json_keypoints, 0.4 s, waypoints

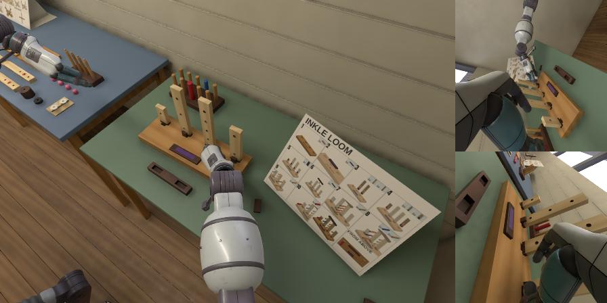R 852 -36 861, 56 17 -81, 4 97 24, 24, tips 24 27 133, 25 89 136, 9 54 93. L 613 429 1080, 58 0 -82, -14 98 -10, 37, tips 21 -19 153, 21 -97 155, 9 -54 93. Base. Camera 545 -456 1637, 36 46 -81, 76 -65 -3
{"right": {"points": [785.5, -56.8, 958.6, 851.3, -57.2, 855.9, 853.1, -14.5, 866.3], "thumb": [23.8, 27.2, 133.1], "index": [24.8, 88.9, 135.6], "middle": [8.8, 54.3, 92.9]}, "left": {"points": [543.0, 428.4, 1177.7, 608.4, 456.6, 1077.1, 616.6, 400.9, 1082.7], "thumb": [21.2, -18.9, 153.4], "index": [21.4, -97.3, 154.8], "middle": [8.6, -54.3, 92.8]}, "base": [0.0, 0.0, 0.000]}

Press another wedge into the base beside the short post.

{"right": {"points": [780.6, -98.0, 978.3, 816.7, -95.0, 861.8, 835.2, -57.7, 876.9], "thumb": [23.8, 27.3, 133.1], "index": [24.6, 88.9, 135.5], "middle": [8.4, 54.5, 92.5]}, "left": {"points": [542.9, 428.3, 1177.8, 608.4, 456.5, 1077.2, 616.5, 400.9, 1082.7], "thumb": [21.2, -19.0, 153.4], "index": [21.4, -97.2, 154.8], "middle": [8.6, -54.5, 92.5]}}
